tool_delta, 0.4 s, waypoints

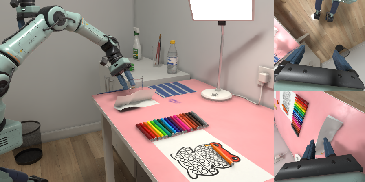R -45 327 1047, 42 80 -43, -78 56 27, 30. L -485 91 1124, 0 100 0, -93 0 37, 94. Camera 425, -1 32 95, 100 3 0

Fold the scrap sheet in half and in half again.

R490481508464463438486 L500500500
